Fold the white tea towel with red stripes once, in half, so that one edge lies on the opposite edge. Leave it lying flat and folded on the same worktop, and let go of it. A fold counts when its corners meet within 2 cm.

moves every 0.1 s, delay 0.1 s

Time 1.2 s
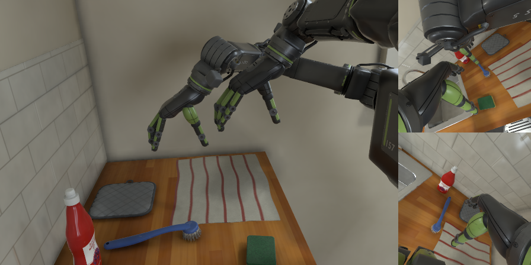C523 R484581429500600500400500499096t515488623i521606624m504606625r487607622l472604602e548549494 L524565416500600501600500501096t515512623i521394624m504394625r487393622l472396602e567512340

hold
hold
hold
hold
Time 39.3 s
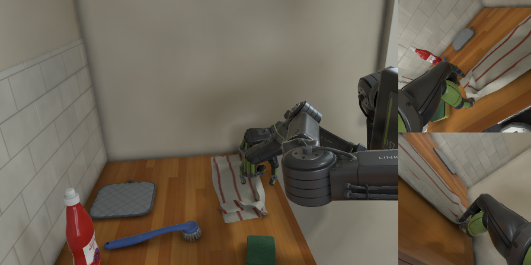C523 R533641523453585523412456485000t510530623i519538621m506545563r490543556l478542551e640640490 L534625453492600495599507491042t515492624i515415625m506456574r490460566l479461560e545579378

Rt506513496i501493496
Rt506510498i501496498
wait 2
Rt506511497i501495497
Rt506512497i501494497 Lt500507500i500492500
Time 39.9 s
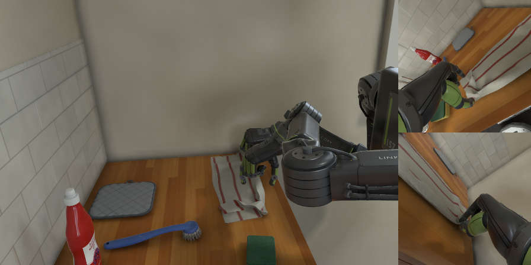C523 R533641523453585523412456485000t510530623i519539621m506545563r490543556l478542551e640640490 L534625453492600495599507491042t515492624i515415625m506456574r490460566l479461560e545579378

L500500503500500498500t500508500i500491500
Rt506511497i501495497 L498501508499499496500t500507500
Ri501495497 L496505514497498493500
L494510517496498491500
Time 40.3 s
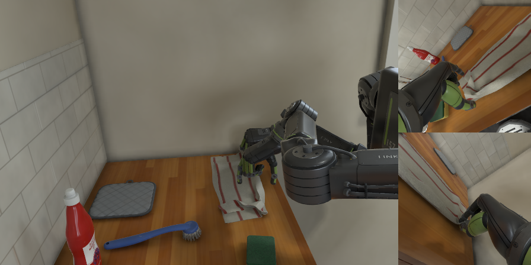C523 R533641523453585523412456485000t510530623i519539621m506545563r490543556l478542551e640640490 L533626456497600494600503492054t515500624i515406625m506456574r490460566l479461560e546579380

L493516514496498490500
L493520508497498491500
L494521501497498491500
L496518497497498492500
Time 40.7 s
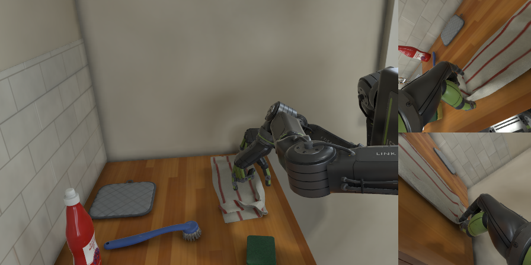C523 R533641523453585523412456485000t510530623i519539621m506545563r490543556l478542551e640640490 L531634461512599488599487496054t515501624i515406625m506456574r490460566l479461560e549581388

Ri501495498 L497513495498498495500
L499507494499499497500
L499503490
L498501485
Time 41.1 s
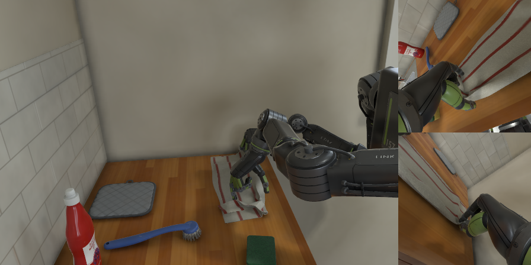C523 R533641523453585523412456485000t510530623i519539621m506545563r490543556l478542551e640640490 L530639459520597485598479498054t515501624i515406625m506456574r490460566l479461560e550584389

Ri501495497 L497500481e494505483
Rt506512497 L495499479
Ri501494497 L493499478
Rt506511498i501495498 L492499476
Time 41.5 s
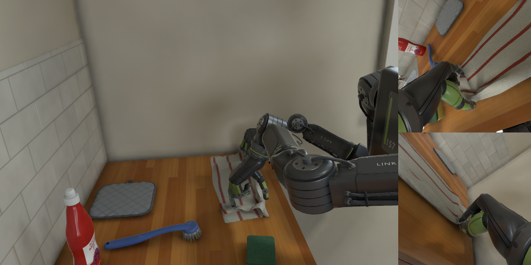C523 R533641523453585523412456485000t510530623i519539621m506545563r490543556l478542551e640640489 L528639451520597486598480498054t515501624i515406625m506456574r490460566l479461560e548585382

L491499476
L490498477
R501499499 L490498477
Ri501495497 L490498477
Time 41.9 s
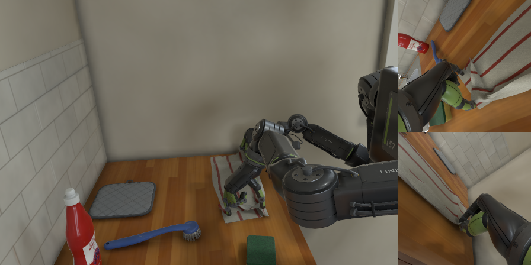C523 R533641523453585523412456485000t510530624i519539621m506545563r490543556l478542551e640640489 L523639441520597486598480498054t515501624i515406625m506456574r490460566l479461560e545585372

Rt506512497 L490497477e497502479
L492493478
L497486478502502505500
Ri501494497 L502479480505505511500
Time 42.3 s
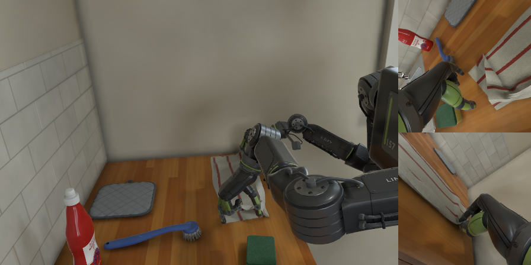C523 R533641523453585523412456485000t510530623i519539621m506545563r490543556l478542551e640640489 L519637432519597486598481498054t515501624i515406625m506456574r490460566l479461560e543585362

L506476481505506513500
L508475483505506513500
Rt506512497i501493497 L510476486504505511500
Rt506510497i501495497 L510480488504504509500
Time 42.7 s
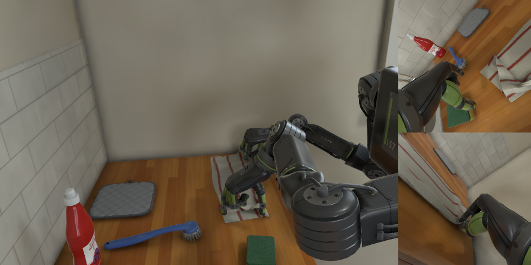C523 R533641523453585523412456485000t510530623i519539621m506545563r490543556l478542551e640640489 L520629425501600492599499489054t515501624i515406625m506456574r490460566l479461560e542580349

L508486492503503507500
Rt506511497i501495497 L505490495502502505500
Rt506512497i501494497
Rt506510498i501495498
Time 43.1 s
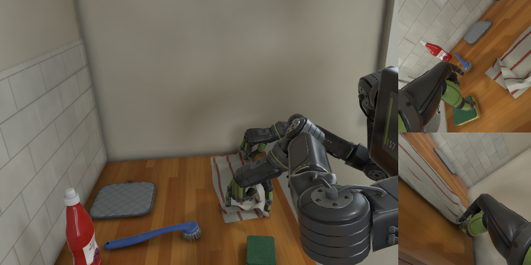C523 R533641523453585523412456485000t510530623i519539621m506545563r490543556l478542551e640640489 L523622422488599497598511485054t515501624i515406625m506456574r490460566l479461560e542577343

L501499499
hold
hold
L500499502501498500500t500495500i500503500
Rt506512497i501495497 L498499506503494500500t500487500i500512500e499499510
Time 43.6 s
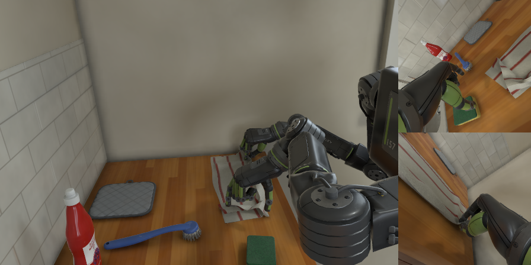C523 R533641523453585523412456485000t510529623i519539621m506545563r490543556l478542551e640640490 L523622422489599497598511485054t515501624i515406625m506456574r490460566l479461560e542577343

Ri501494497 L496500512506490501500t500487500i500512500e498495516
L493501516508487501500t500488500i500511500e497489520
Rt506511497i501495497e500501502 L491501520508485501500t500489500i500512500e498492526
L490501524509484502500t500490500i500511500e500500531
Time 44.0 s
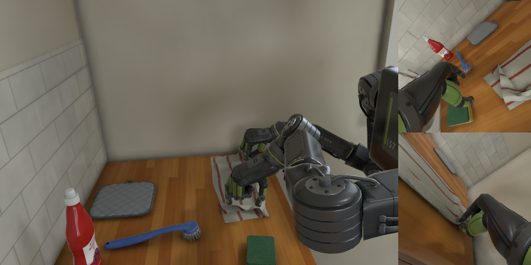C523 R533641523453585523412456485000t510530623i519539621m506545563r490543556l478542551e640641490 L521622427488599503599512499034t515487624i515419625m506456574r490460566l479461560e541575349

Rt506512497i501494497 L490502525509484502500t500499500i500503500e501500530
Rt506511498i501495498 L490506524509485501500t501489498i501512497m500500498r500500498l500500498
L490506524509485501500t501500500i500503500m499500500r499500500l500500499
Rt506512497i501494497 L491508523509484502500t501490498i501512498m500500499r500500499l500500499e506510532
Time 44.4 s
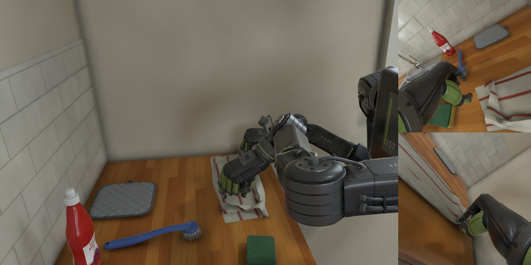C523 R533641523453585523412456485000t510530623i519539621m506545563r490543556l478542551e640640490 L516624438485598512596512524020t515478624i515429625m506456574r490460565l479461560e542575362

L493511520509484502500t499503501i499497501m500500501r500500501l500500501e507509529
L494514517509485501500t499502501i499496501
Rt506513496i501493496 L495516512509485502500
L498517508509485502500t500501500l501500500
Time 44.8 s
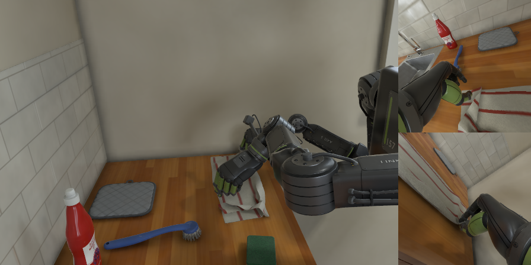C523 R533641523453585523412456485000t510530624i519539621m506545563r490543556l478542551e640640490 L511629448480596521587508548016t515476624i515432625m506456574r490460566l478461559e544580374

L499516505508486501500
Rt506514496 L500516503507487501500
Ri501492496 L501514501506490501500
Rt506510498i501495498 L501512500504494501500
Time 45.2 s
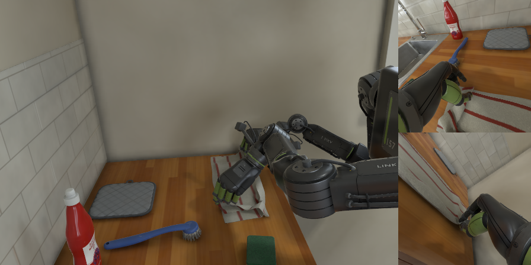C523 R533641523453585523412456485000t510530623i519539621m506545563r490543556l478542551e640640490 L510637451473592527575503566018t515477624i515430626m506456574r490460566l479461560e547587380

L501510499502497500500
Rt506512497i501495497 L501508499
Ri501494497 L501505499
L501503499
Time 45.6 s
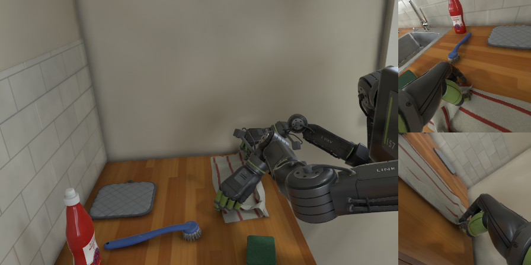C523 R533641523453585523412456485000t510529623i519538621m506545563r490543556l478542551e640640490 L510642452471591528571500571018t515477624i515430626m506456574r490460566l479461560e549590381

Rt506513497 L501501499
hold
Rt506514496i501493496
hold
Rt506515496i501492495
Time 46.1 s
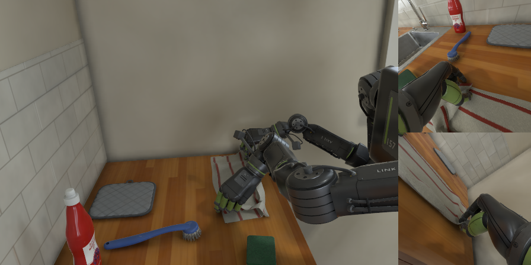C523 R533641523453585523412456485000t510530623i519538621m506545563r490543556l478542551e640640490 L510643452471591528571500571018t515476624i515430626m506456574r490460566l479461560e549590381

Ri502491495 L500499499
Rt506510498i501495498 L501498499t500496501i500506500
hold
Lt500495500i501507500
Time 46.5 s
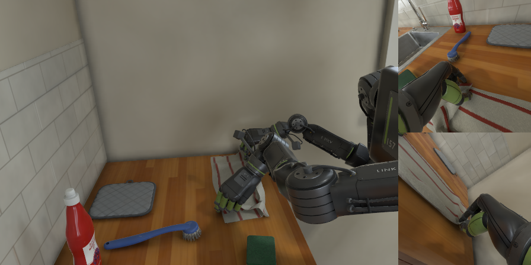C523 R533641523453585523412456485000t510530623i519539621m506545563r490543556l478542551e640640490 L510643452471591528571500571015t515475625i515433626m506456574r490460566l479461560e549590381

Rt506511497i501494497 Lt500494500i501507500
Rt506512497 L500499499t499494500i500507500
Lt499495500i500507500
Ri501494497 Lt499493499i500507499
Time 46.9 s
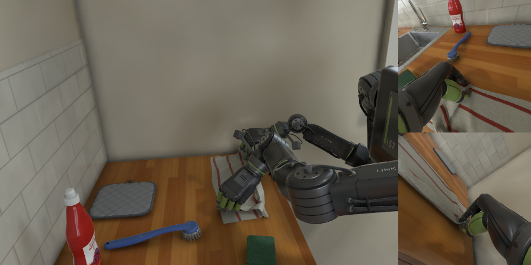C523 R533641523453585523412456485000t510530623i519539621m506545563r490543556l478542551e640640490 L510643452471591528571500571006t516470625i516440626m506456574r490460566l479461560e549590381

Lt500493499i501507499
Lt500493499i501506499
Ri501493496 Lt500495500i501505499
Rt506513496 Lt500495500i501505499
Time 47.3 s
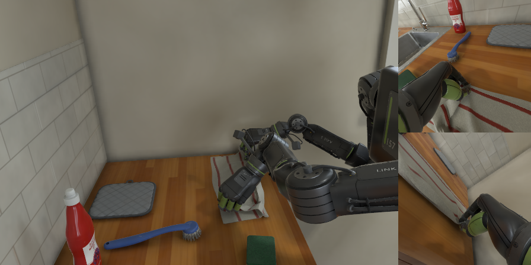C523 R533641523453585523412456485000t510530623i519539621m506545563r490543556l478542551e640640490 L510643452471591528571500571000t515464625i516447626m506456574r490460566l479461560e549590381

Rt506514496i501492496 Lt500493499i501505498
Rt506510497i501495497 Lt500493499i501506498
Lt501486495i502513495m500500499r500500499l500500499
Lt502475490i504523490m500500497r500500497l500500497
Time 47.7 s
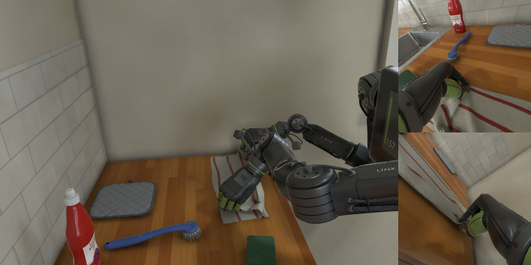C523 R533641523453585523412456485000t510529623i519538621m506545563r490543556l478542551e640640490 L510642452471591528571500571000t515462626i517447626m506456574r490460566l479461559e549590381

Lt504467484i506532484l501500497
Rt506511498 Lm500500497r500500497
Li506530484m500500497r500500497l501499497
Lt504464484i506530483m500500497
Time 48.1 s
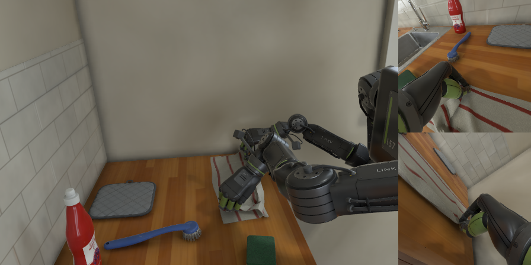C523 R533641523453585523412456485000t510530623i519539621m506545563r490543556l478542551e640640490 L510642452471591528571500571000t515463626i517450625m506456570r490460562l479461556e549590381

Lm500500497r500500497l500500498
Lm500500497r500499497l500500498
Lm500500497l500500498
Lm500500497r500499498l500499498
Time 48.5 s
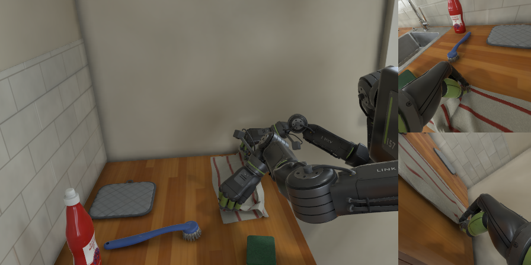C523 R533641523453585523412456485000t510530623i519539621m506545563r490543556l478542551e640640490 L510642452471591528571500571000t515462626i517449626m506456566r490460559l479460553e549590381

hold
Lm500499498r500499499l500499499
Ll500499499
Lr499499499
Lr499499499
hold
Lr500499499
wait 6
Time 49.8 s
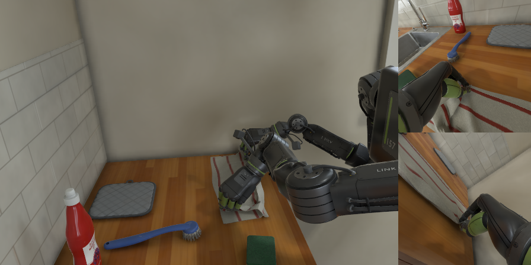C523 R533641523453585523412456485000t510530623i519539621m506545563r490543556l478542551e640640490 L510642452471591528571500571000t515462626i517448626m506455563r490457556l478459551e549590381

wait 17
L501495498498501499500
L501489496496502497500
L500485493494503495500
L499485488492505493500
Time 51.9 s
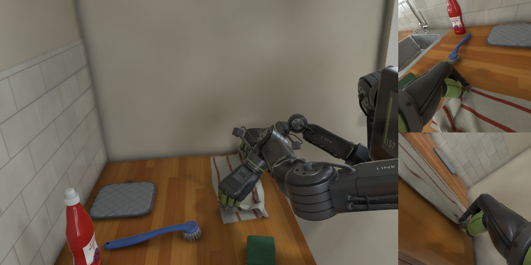C523 R533641523453585523412456485000t510530623i519539621m506545563r490543556l478542551e640640490 L510640451475593525572501569000t515462626i517449626m506455563r490457556l478459551e548588381

L499489485490506492500
L500494483490505492500
L499499483490505492500
L499503484490505492500
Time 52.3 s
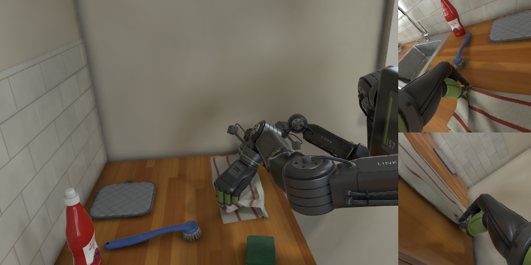C523 R533641523453585523412456485000t510530623i519539621m506545563r490543556l478542551e640640490 L510637444487598513578502563000t515461626i517449626m506455563r490457556l478459551e546584378

L500504487492505493500
L500504490494504495500
L500503494
hold
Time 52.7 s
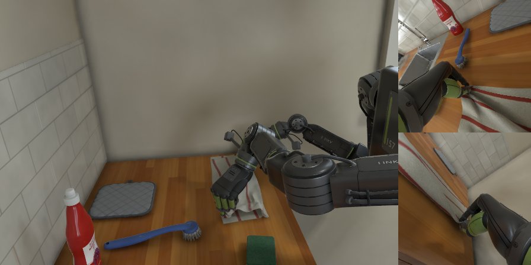C523 R533641523453585523412456485000t510530623i519539621m506545563r490543556l478542551e640640490 L510639439497600503582501557000t515461626i517449626m506455563r490457556l478459551e546582377

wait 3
Lt503466484i506531483
Lt502476489i504522489m500500502r500501502l500501501
Lt501495496i500500499m500500506r500502507l501501505
Lt500508499i498486501m500501510r500502506l501503506
Lt500510499i498485500m500501508l501501506
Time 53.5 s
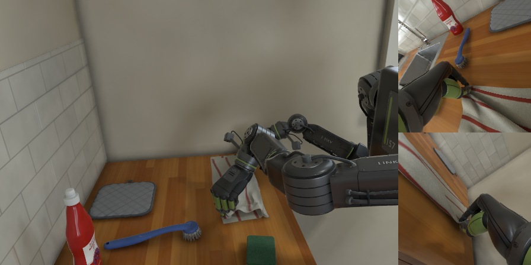C523 R533641523453585523412456485000t510530623i519539621m506545563r490543556l478542551e640640490 L510639439497600503582501558000t515462625i517448626m506455565r490459558l478460553e546582377

Lt499511500i498488499m500500502r500500502
Lt500505500i500496499m500500502r500500502l500500503
Lt500501500i500501500r500500502
Lt500506500i500494500r500500502l500500501
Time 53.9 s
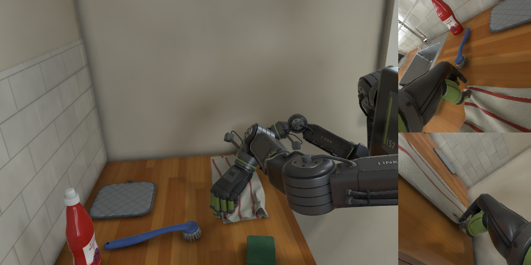C523 R533641523453585523412456485000t510530623i519539621m506545563r490543556l478542551e640640490 L510639439497600503582501558012t515472624i515434625m506456573r490459564l479461559e546582377

L501498496499502500500t500507500i500493500r500500502
L502497492498505501500e498503491
L502495487498508502500e495500484
L504493484498511502500
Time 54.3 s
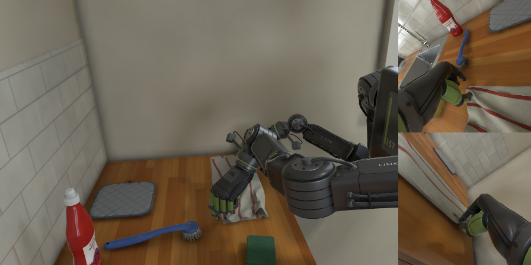C523 R533641523453585523412456485000t510530623i519539621m506545563r490543556l478542551e640640490 L510639437496600501585503553021t515478624i515428625m506456574r490459566l479461560e545583375

Rt506511497i501494497 L506488482497514502500
Rt506512497i501493497 L509483482496517502500
Rt506510497i501495497 L512480484496518503500
L514479487496518503500
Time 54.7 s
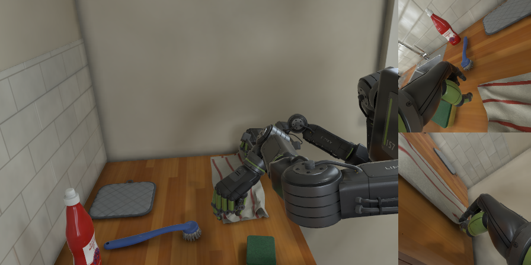C523 R533641523453585523412456485000t510530623i519539621m506545563r490543556l478542551e640640490 L512633429492600497594508533022t515479624i515427625m506456574r490459566l479461560e542578364

L514481491496516503500
Ri501496498 L514483494497514502500
Rt506513497 L511488497498510501500
Ri501495497 L508492498498507501500
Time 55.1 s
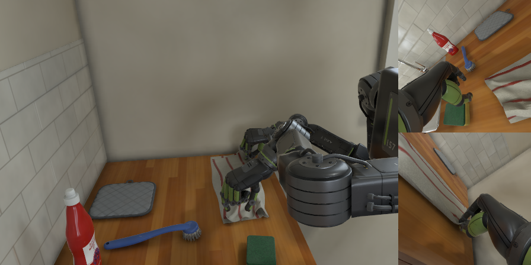C523 R533641523453585523412456485000t510529623i519538621m506545563r490543556l478542551e640640490 L518626426487599495599513510022t515479624i515427625m506456574r490459566l479461560e541571356

Rt506513497 L504496499
hold
Rt506513497
Rt506511498i501495498
hold
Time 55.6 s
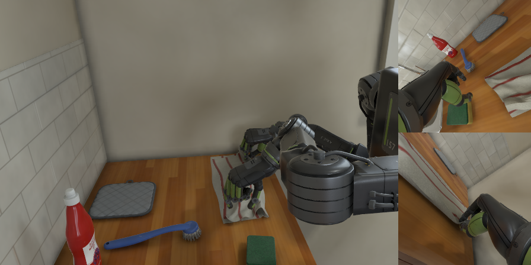C523 R533641523453585523412456485000t510530623i519539621m506545563r490543556l478542551e640640490 L519624426486599494599514505022t515479624i515427625m506456574r490459566l479461560e541570355

hold
hold
Rt506509498i500499499m500500501r500499501l500500501
Rt505505499i498511503m500499506r500500503
Rt505501500i497520504m500499509r500499506l501497505
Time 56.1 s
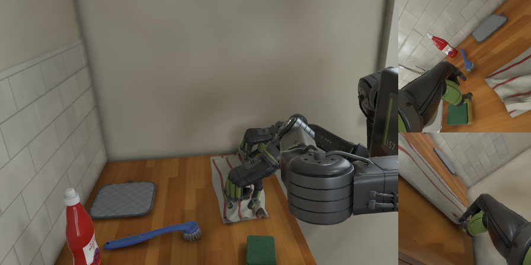C523 R533641523453585523412456485000t510530624i519539621m506545563r490543556l478542551e640640490 L519624426486599494599514505022t515479624i515427625m506456574r490459566l479461560e541570355

Rt505499501i497523504m500501507r500498506l501498504
Ri498516501m500500506r500499504
Rt502498501i499507500m500500502l500500502
Rt502497501m500499501r500500502
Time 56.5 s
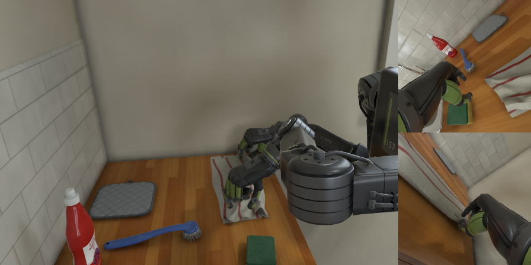C523 R533641523453585523412456485006t514532624i516560625m506545571r490541562l479540555e640640490 L519624426486599494599514505022t515479624i515427625m506456574r490459566l479461560e541570355

Rt502494501i499503500m500499501l500500502
R503498499t502490501i499506501r500500502
R506497499500500499500t502488501r500500502l500500502
R510495499500500498500t502489501i500503500r500499501
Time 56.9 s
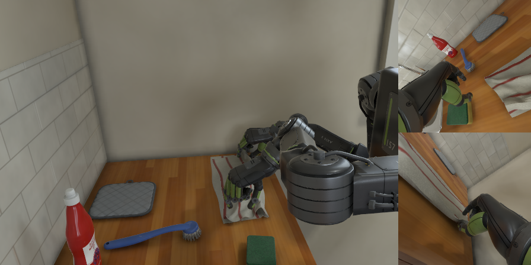C523 R533641523453585523412456485013t515528624i515568626m506543574r490541565l478540558e640640490 L519624426486599494599514505022t515479624i515427625m506456574r490459566l479461560e541570355

R514491499500500498500t501491501r500499501 Lt500498500i500501500
R513484499500500497500t501493500i500501500l501500501 L501498502501501499500t500495500i500504500
R510478498500500497500t499501500i500501500 L499498507502501498500
R504475498501499497500t499505499e495493519 L496499514503502497500t500496500i500504500
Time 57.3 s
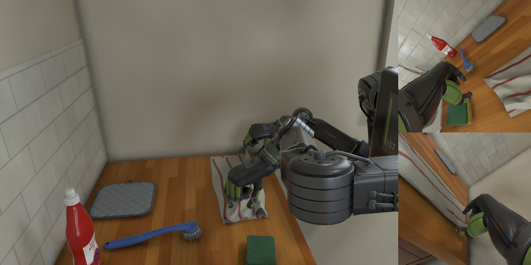C523 R539636523457587523410459485024t516518625i515570625m506543574r490540566l479539560e642639491 L519624427487599495599513505018t515476624i515430625m506456574r490459566l479461560e541570355

R498475498500499497500t499502500i500504500e489492524 L494499521504503496500t500497500i500504500e501506510
R485478497500499496500t499491500i500513500e475493527 L491499529506505494500t500497500i500504500
R471482497500500495500e458496526 L489500536508506493500t500497500i500504500
R463487497500500494500e445498519 L488502539508506493500t500497500i500504500
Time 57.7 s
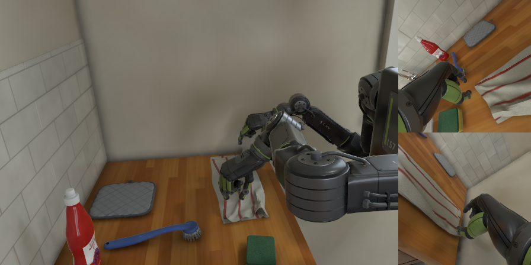C523 R535627522462589523408465484030t515516625i515578626m506543574r490540566l479539560e636636501 L516624438495600502600505500011t515472624i516434625m506456574r490459566l479461560e541572359

R459491497499499494500i500502500e445496515 L488504540508506492500t500497500i500504500
R459495497499499495500e453491515 L489505538508506492500t500497500i500505500
R460499498500500495500 L490507535508506493500t500502500i500505500
R464505498500500495500 L492510531508505494500i500505500
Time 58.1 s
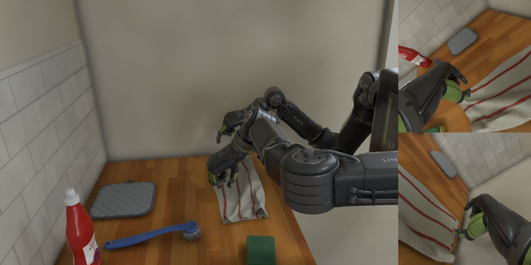C523 R517625521470593522405473484037t515511625i515582625m506543574r490540566l479539560e614634508 L510627456508599514599493491005t515468624i516439625m506456574r490459566l479461560e543575369

R468509497500499495500 L493513527507504495500i501505500
R474514497500499496500 L495516522507504495500i501505500
R480518498500499497500 L496518517506504495500i501505500
R487521498500500497500 L498519511505503496500t500498500
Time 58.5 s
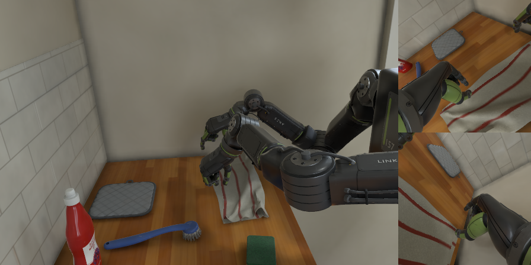C523 R505629521477595522403480484037t515511625i515582625m506543574r490540566l479539560e600630510 L507632467516596522598487484006t515471624i516445626m506456574r490459566l479461560e545580377

R493519498500500498500 L499518507504503497500t500489498i501509496m500500499r500500499l500500499
R498516499500500498500 L500516502504503497500t500495500i500502499m500501500r500501500l501500500
R500514499 L501513500503502498500t500497501i500499501m500501500
R501511498500500499500 L500510499502501498500t500498501m500500501r500500501
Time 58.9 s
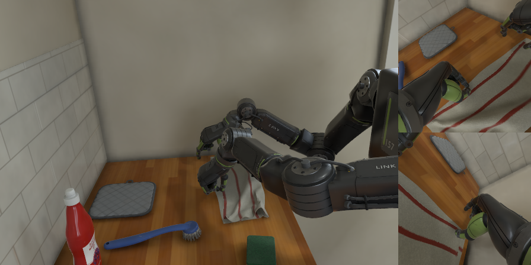C523 R501638521481596522403485484037t515511625i515582625m506543574r490540566l479539560e598631508 L506641471524593527596482478000t515465624i517451624m506457574r490460566l479461559e547586380

R501507499 L501507500502501499500t500496500
R501503499 L501504499t500494500i500503499
hold
Rt501500500 L502503499500500499500t500494500
